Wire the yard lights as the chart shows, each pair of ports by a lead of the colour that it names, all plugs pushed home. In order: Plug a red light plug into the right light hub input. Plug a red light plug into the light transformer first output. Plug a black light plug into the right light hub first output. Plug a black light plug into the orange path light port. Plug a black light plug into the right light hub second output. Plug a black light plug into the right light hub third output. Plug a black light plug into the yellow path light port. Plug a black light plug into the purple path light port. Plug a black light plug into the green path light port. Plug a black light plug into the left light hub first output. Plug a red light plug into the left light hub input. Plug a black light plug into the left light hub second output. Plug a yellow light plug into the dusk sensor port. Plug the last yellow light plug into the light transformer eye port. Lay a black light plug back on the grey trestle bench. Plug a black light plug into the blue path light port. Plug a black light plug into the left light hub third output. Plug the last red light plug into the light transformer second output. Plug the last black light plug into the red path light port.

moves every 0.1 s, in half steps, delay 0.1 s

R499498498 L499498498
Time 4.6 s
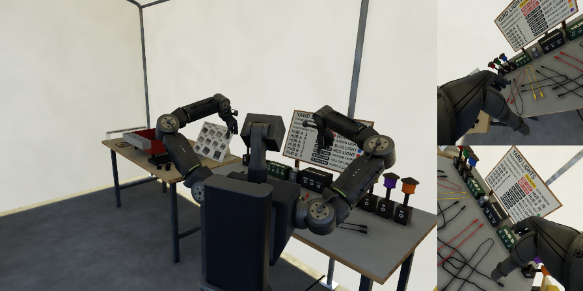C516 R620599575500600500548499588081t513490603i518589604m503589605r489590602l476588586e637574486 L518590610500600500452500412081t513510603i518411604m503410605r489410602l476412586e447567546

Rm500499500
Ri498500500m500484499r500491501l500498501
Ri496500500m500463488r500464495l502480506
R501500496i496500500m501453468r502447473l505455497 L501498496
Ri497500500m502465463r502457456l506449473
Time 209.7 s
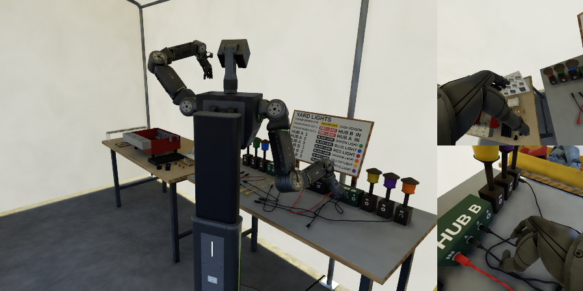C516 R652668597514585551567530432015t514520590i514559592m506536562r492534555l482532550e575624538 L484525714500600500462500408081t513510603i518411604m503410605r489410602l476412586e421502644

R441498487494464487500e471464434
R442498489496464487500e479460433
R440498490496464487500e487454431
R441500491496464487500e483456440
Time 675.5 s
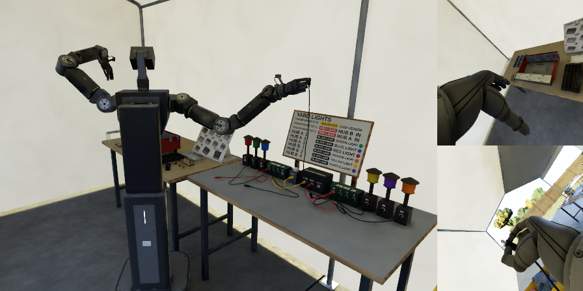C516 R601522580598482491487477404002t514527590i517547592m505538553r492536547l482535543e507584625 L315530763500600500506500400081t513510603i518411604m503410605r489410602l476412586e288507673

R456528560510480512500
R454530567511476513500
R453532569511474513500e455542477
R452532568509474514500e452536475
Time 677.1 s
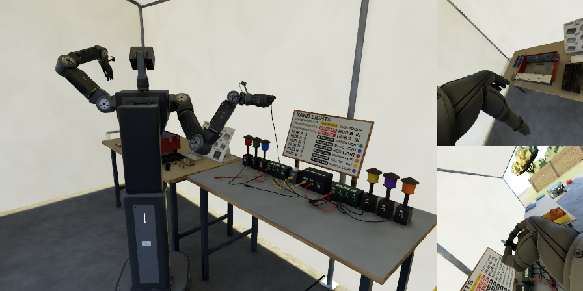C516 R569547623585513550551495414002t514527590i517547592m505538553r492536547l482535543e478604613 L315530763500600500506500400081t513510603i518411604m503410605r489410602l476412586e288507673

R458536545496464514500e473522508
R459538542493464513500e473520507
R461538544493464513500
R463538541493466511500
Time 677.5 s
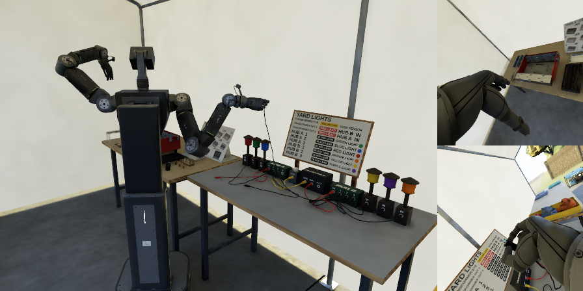C516 R561553631572520566568497427002t514527590i517547592m505538553r492536547l482535543e472607613 L315530763500600500506500400081t513510603i518411604m503410605r489410602l476412586e288507673

R463536541493466511500
R465538541493466511500
R465538542490464509500e464496486
R466540544490464509500t502509497e464496486
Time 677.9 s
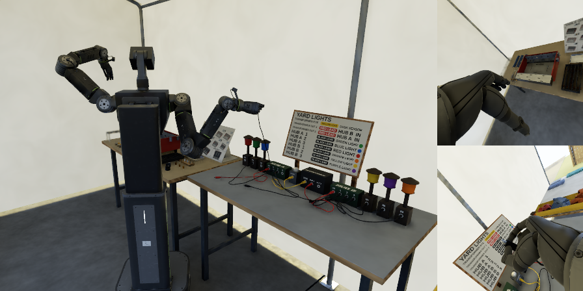C516 R554560639556527578582499442002t514527590i517547592m505538553r492536547l482535543e466609612 L315530763500600500506500400081t513510603i518411604m503410605r489410602l476412586e288507673

R467542542490466507500
R467544542490466507500 L500500500
R470546543487466506500
R470550543487466506500
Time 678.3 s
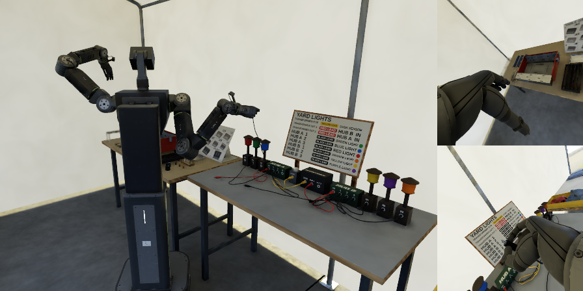C516 R548568647538535586592500460002t514528590i517547592m505538553r492536547l482535543e461609611 L315530763500600500506500400081t513510603i518411604m503410605r489410602l476412586e288507673

R469552541487466504500
R468554537487466504500
R467554536484466503500
R465556534484466503500e491520519 L500500500
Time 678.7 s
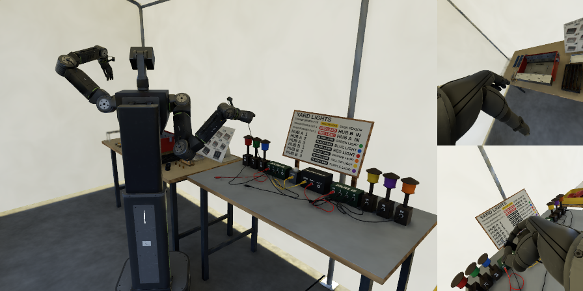C516 R542577654519543588598500479002t514528590i517547592m505538553r492536547l482535543e457611612 L315530763500600500506500400081t513510603i518411604m503410605r489410602l476412586e288507673

R465556534486466502500e497530530
R465560534486466502500e500536540
R467562536485468500500e496532535
R466564532483468499500e488520523
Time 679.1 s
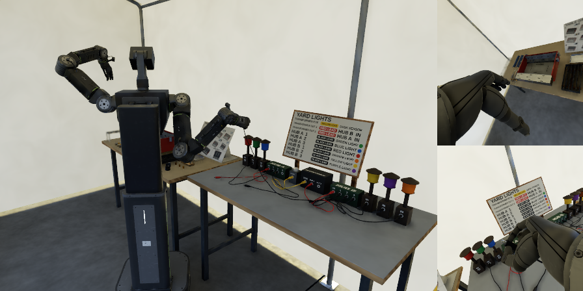C516 R535588660501550586600500499002t514528590i517547592m505538553r492536547l482535543e456616617 L315530763500600500506500400081t513510603i518411604m503410605r489410602l476412586e288507673

R467566527483468499500e479508507
R469570522485466498500e474500498
R473576521485466498500e475496495
R475578520484468497500e480498496
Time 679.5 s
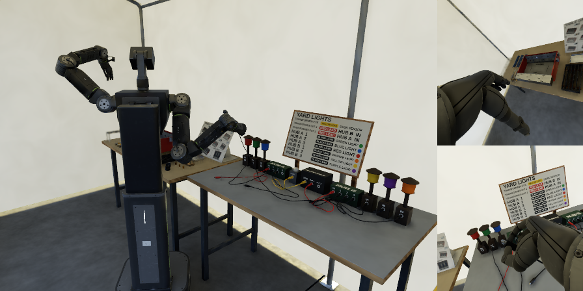C516 R528600665485558580598499519002t514528590i517547592m505538553r492536547l482535543e452619620 L315530763500600500506500400081t513510603i518411604m503410605r489410602l476412586e288507673

R477578520482470495500e482498497
R478580517484470495500e483494493
R481584512484470495500e486490488
R482588508484472495500e485482480
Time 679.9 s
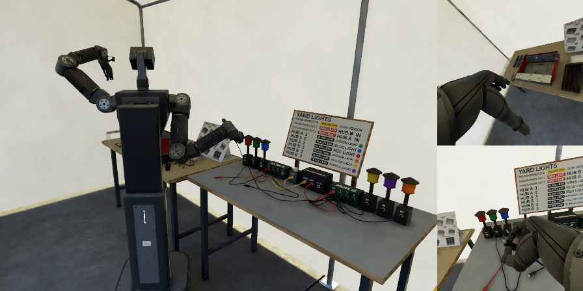C516 R523616669471567568592499539002t514528590i517547592m505538553r492536547l482535543e448618619 L315530763500600500506500400081t513510603i518411604m503410605r489410602l476412586e288507673

R482586504485472492500e488474470
R481584500485474492500e490466463
R482584495487474492500e494462462
R479586494487476492500e497462465
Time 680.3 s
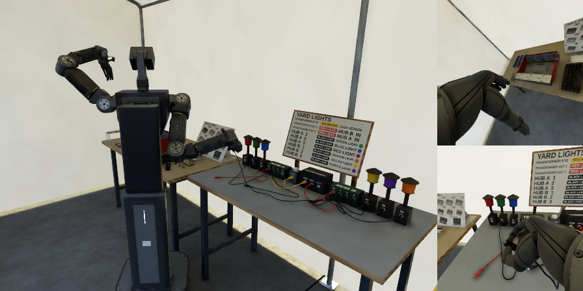C516 R520632669464574557584499554002t514528590i517547592m505538553r492536547l482535543e446613613 L315530763500600500506500400081t513510603i518411604m503410605r489410602l476412586e288507673

R478588496487478492500e500464468
R478588496487480492500e504468472
R480586496489480491500e511470474
R481584493488482489500e514470477
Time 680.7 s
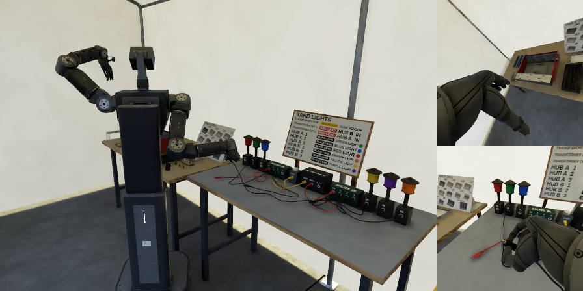C516 R516646668461579548577499564002t514528590i517547592m505538553r492536547l482535543e446609609 L315530763500600500506500400081t513510603i518411604m503410605r489410602l476412586e288507673

R482586491488486489500e516474478
R482588491489488491500e518478484
R483590493491490490500e524484488
R487588493491492490500e527488492
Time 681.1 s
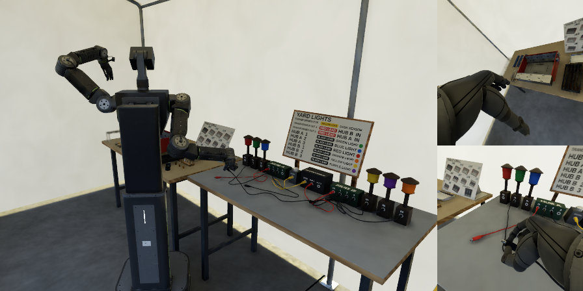C516 R513663666463584538570499571002t514528590i517547592m505538553r492536547l482535543e450604605 L315530763500600500505500400081t513510603i518411604m503410605r489410602l476412586e288507673

R489586493491494492500e530492495
R493576492491496492500e529496497
R494564495492498494500e523498501
R497548497494498495500e514504506
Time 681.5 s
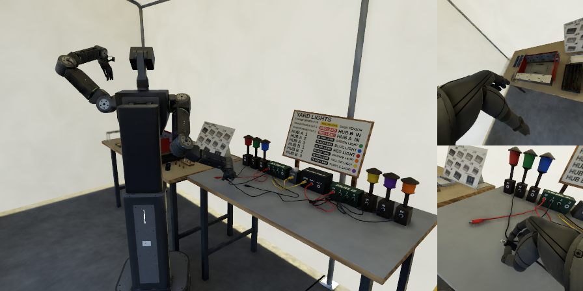C516 R511676665465587534568499573002t514528590i517547592m505538553r492536547l482535543e454603605 L315530763500600500506500400081t513510603i518411604m503410605r489410602l476412586e288507673

R497536497496500495500e507508508
R499522498497500497500e502508506
R499510498e501504502
hold
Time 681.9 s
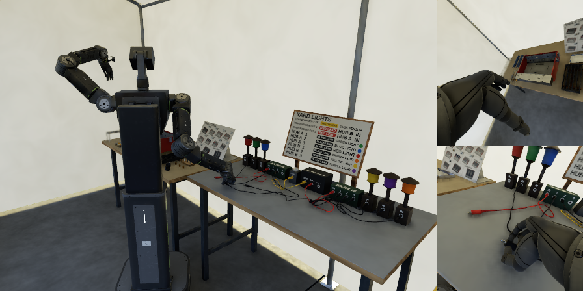C516 R511682665467589532568499573002t514528590i517547592m505538553r492536547l482535543e456604606 L315530763500600500506500400081t513510603i518411604m503410605r489410602l476412586e288507673

hold
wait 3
R504500501
hold
R504502501
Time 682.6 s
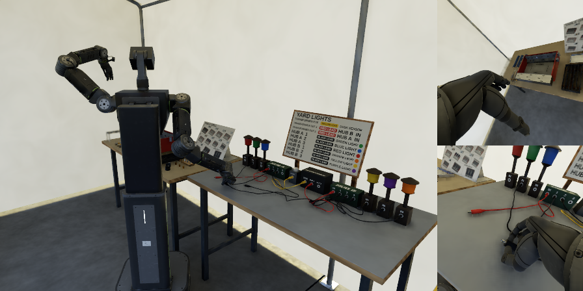C516 R511682665467589531568499573002t514528590i517547592m505538553r492536547l482535543e456604606 L315530763500600500506500400081t513510603i518411604m503410605r489410602l476412586e288507673

hold
hold
hold
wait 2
R500502500
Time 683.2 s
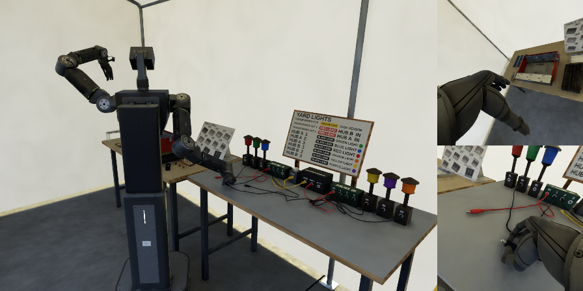C516 R511682665467589531568499573002t514528590i517547592m505538553r492536547l482535543e456604606 L315530763500600500506500400081t513510603i518411604m503410605r489410602l476412586e288507673

R499504498
R499508498
R500508500
R500508500
R499508498
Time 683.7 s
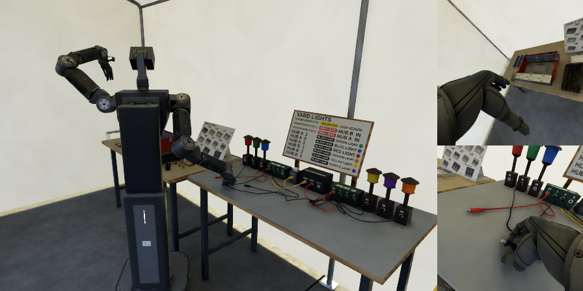C516 R511683664467589531568499573002t514528590i517547592m505538553r492536547l482535543e456605607 L315530763500600500506500400081t513510603i518411604m503410605r489410602l476412586e288507673

R499510498
R499510498
R500508500
R502506499
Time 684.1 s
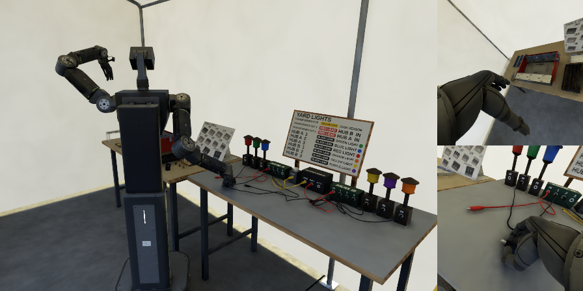C516 R511685664467589531568499573002t514528590i517547592m505538553r492536547l482535543e456606608 L315530763500600500506500400081t513510603i518411604m503410605r489410602l476412586e288507673

R502506499
R501508497
R500508500
R500510500
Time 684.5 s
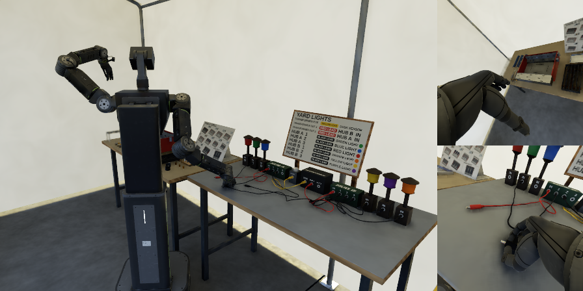C516 R511686664467589531568499573002t514528590i517547592m505538553r492536547l482535543e456607608 L315530763500600500506500400081t513510603i518411604m503410605r489410602l476412586e288507673

R502500499
R502496499
hold
hold
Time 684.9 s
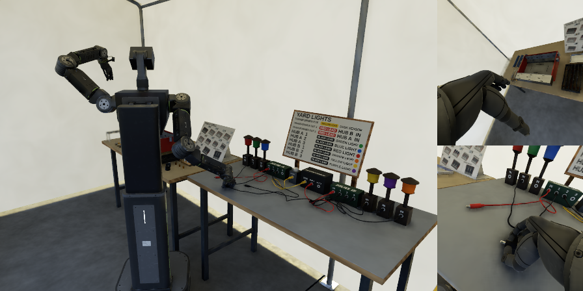C516 R511686664467589531568499573002t514528590i517547592m505538553r492536547l482535543e456607608 L314530763500600500506500400081t513510603i518411604m503410605r489410602l476412586e288507673

hold
hold
Rt502506497i500494497
Rt501502499i500498499
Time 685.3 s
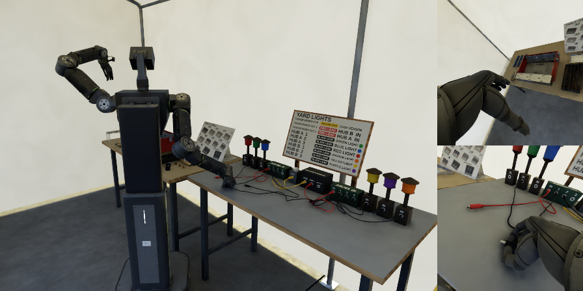C516 R511686664467589531568499573002t514528590i517547592m505538553r492536547l482535543e456607608 L315530763500600500506500400081t513510603i518411604m503410605r489410602l476412586e288507673

Rt500499500i500501500
Rt500499500
Rt500498500i500502500
Rt500498500i500502500
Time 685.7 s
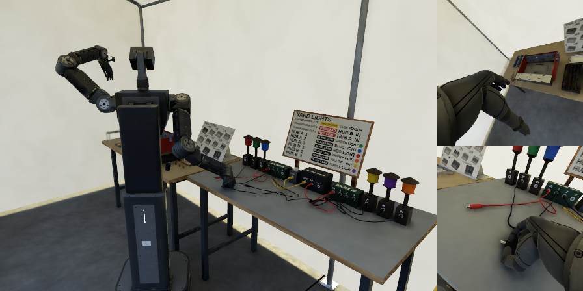C516 R511686664467589531568499573005t514526591i517549592m505538553r492536547l482535543e456607608 L315530763500600500506500400081t513510603i518411604m503410605r489410602l476412586e288507673

Rt500494501i500508499m500499502r500500501l500500501
Rt499492501i498509499m500499505r500500503l500499503
Rt499495500r500499503l501497504
Rt500500499m500500505r500498505l500499503
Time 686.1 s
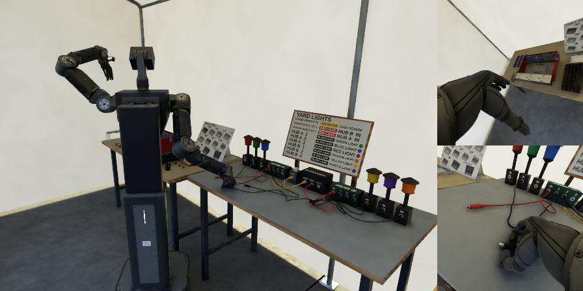C516 R511686664467589531568499573015t514519591i516557591m505537556r492535549l481534544e456607608 L315530763500600500506500400081t513510603i518411604m503410605r489410602l476412586e288507673

Rm500500505r500499504
Rl500500501
Rr500500502l500500501
Rm500500502r500500502l500500501
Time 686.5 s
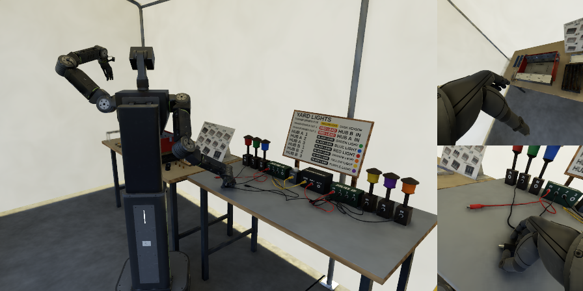C516 R511686664467589531568499573015t514520590i515559591m505537561r492534553l482533547e456607608 L315530763500600500506500400081t513510603i518411604m503410605r489410602l476412586e288507673

Rl500500501
Rl501499503
hold
hold
R502492499
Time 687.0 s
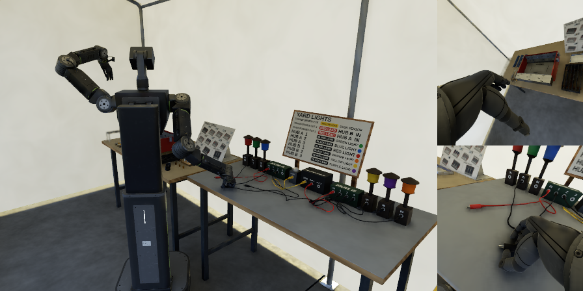C516 R511686664467589531568499573015t514520590i515559591m505536562r492534555l482532550e456607608 L315530763500600500506500400081t513510603i518411604m503410605r489410602l476412586e288507673

R504480499
R513464494
R524454488503498501500
R545450484504492505500
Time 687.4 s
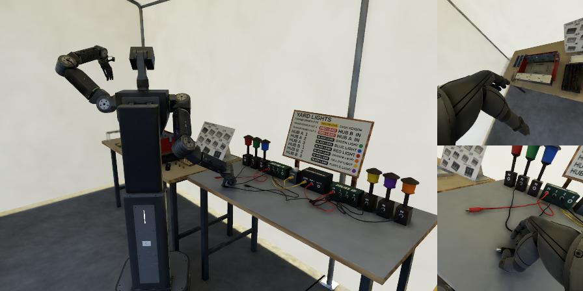C516 R512682664467589531568499573015t514520590i515559591m505536563r492534555l482532550e456605607 L315530763500600500506500400081t513510603i518411604m503410605r489410602l476412586e288507673

R564454482506486506500
R581462485506482506500
R589472489506482506500
R593484489504482507500
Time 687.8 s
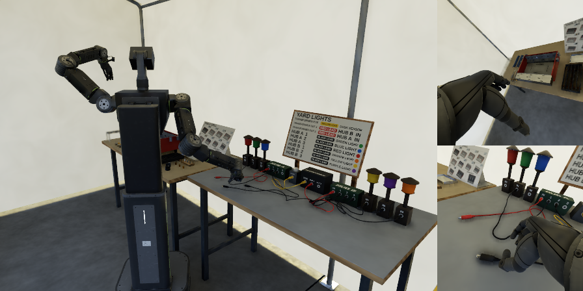C516 R523674661462587531562499579015t514520590i515559591m505536563r492534555l482532550e465602606 L315530763500600500505500400081t513510603i518411604m503410605r489410602l476412586e288507673

R593494488504482507500
R593504489504482505500
R592510492501484504500
R582514493501488502500
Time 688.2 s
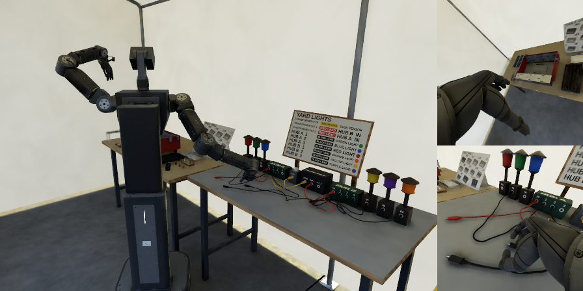C516 R539674658455584529553499585015t514520590i515559591m505536563r492534555l482532550e482604615 L315530763500600500505500400081t513510603i518411604m503410605r489410602l476412586e288507673

R568516491499490503500
R550518493498492501500
R536512495
R520506496
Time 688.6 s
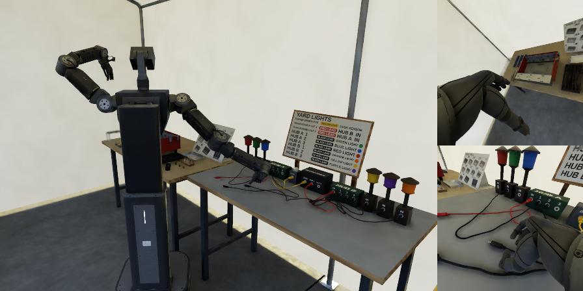C516 R551677657452583527548499588015t514520590i515559591m505536563r492534555l482532550e502604635 L315530763500600500505500400081t513510603i518411604m503410605r489410602l476412586e288507673

R510502497497498499500
hold
hold
hold
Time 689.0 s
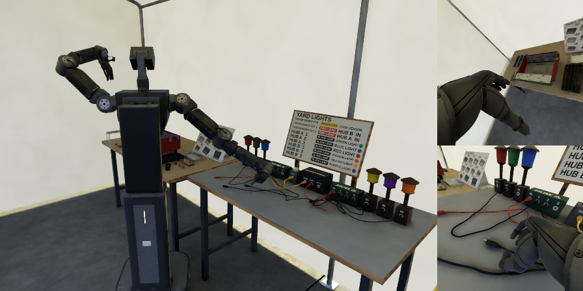C516 R553677657452584526547499588015t514520590i515559591m505536563r492534555l482532550e505603639 L315530763500600500506500400081t513510603i518411604m503410605r489410602l476412586e288507673

hold
R499504498e502502499 L497504499
R499514498e502512499 L497514499e500514500
R499524498e502524499 L497526499e500526500
R500528500e500528500 L499528498e500528500
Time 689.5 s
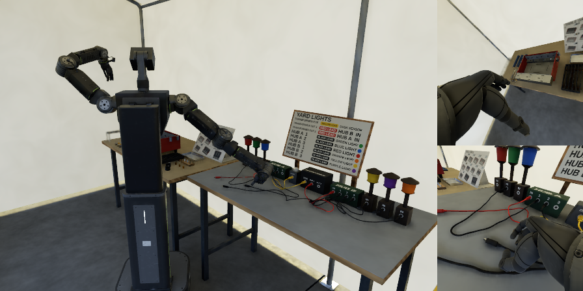C516 R553678657452584526547500588015t514520590i515559591m505536563r492534555l482532550e506603639 L315531763500600500506500400081t513510603i518411604m503410605r489410602l476412586e288508673

L500518500
hold
R497500499
L497500499
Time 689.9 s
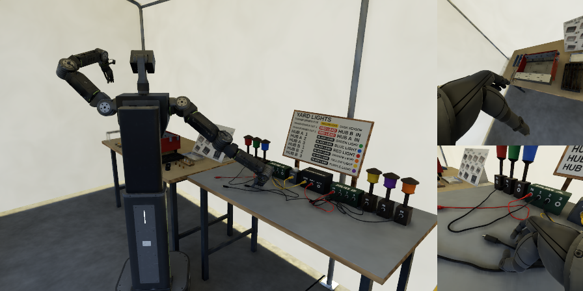C516 R553681657452584526547500588015t514520590i515559591m505536563r492534555l482532550e506607639 L315534763500600500506500400081t513510603i518411604m503410605r489410602l476412586e288512673

hold
hold
R495500504
R490498509
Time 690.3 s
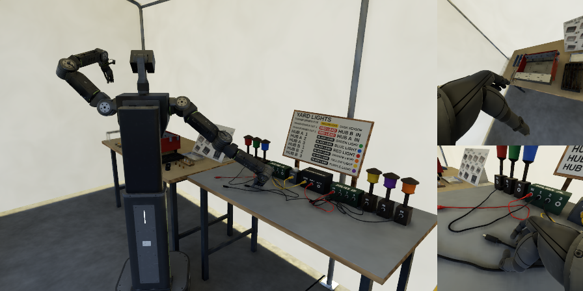C516 R553681657452584526547500588015t514520590i515559591m505536563r492534555l482532550e505607639 L315534763500600500506500400081t513510603i518411604m503410605r489410602l476412586e288512673

R482498516499498498500
R476498518
R468502525499496498500
R465506530
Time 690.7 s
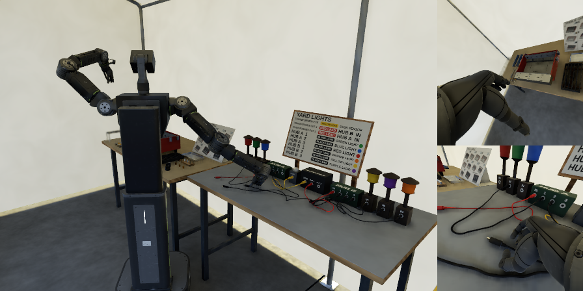C516 R549682660452584525546500589015t514520590i515559591m505536563r492534555l482532550e499608631 L315534763500600500506500400081t513510603i518411604m503410605r489410602l476412586e288512673

R469514527501498497500
R478520517
R490522507
R497520503500500500500
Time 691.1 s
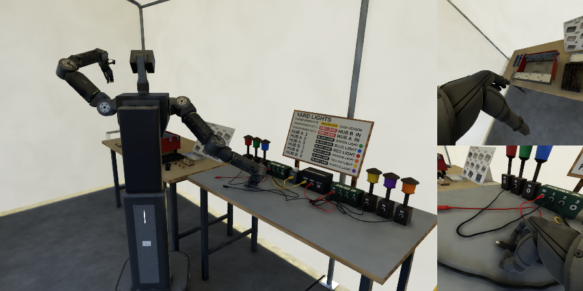C516 R545684664453585524545499589015t514520590i515559591m505536563r492534555l482532550e496610628 L315534763500600500506500400081t513510603i518411604m503410605r489410602l476412586e288512673

hold
hold
R499500498
hold
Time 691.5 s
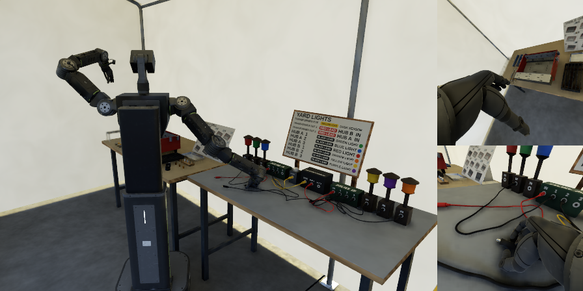C516 R545686664453585524545499589015t514520590i515559591m505536563r492534555l482532550e496611630 L315534763500600500506500400081t513510603i518411604m503410605r489410602l476412586e288512673

hold
hold
hold
hold
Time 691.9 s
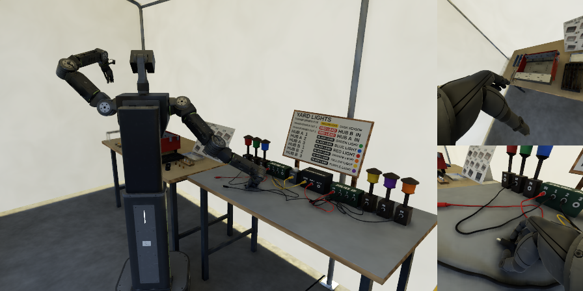C516 R545686664453585524545499589015t514520590i515559591m505536563r492534555l482532550e496611630 L315534763500600500506500400081t513510603i518411604m503410605r489410602l476412586e288512673

hold
R498500501
hold
R500502500
hold
R500502500
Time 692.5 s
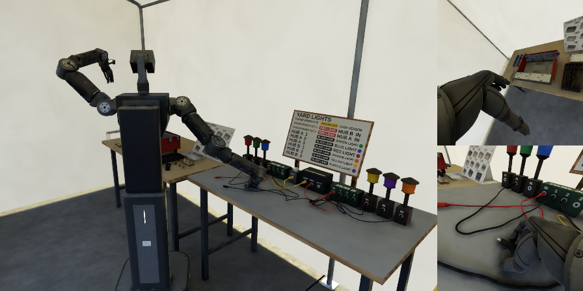C516 R545686664453585524545499589015t514520590i515559591m505536563r492534555l482532550e496611630 L315534763500600500506500400081t513510603i518411604m503410605r489410602l476412586e288512673

Rt500502500i500498500
R497502499t500505500i500495500
hold
Ri500495500
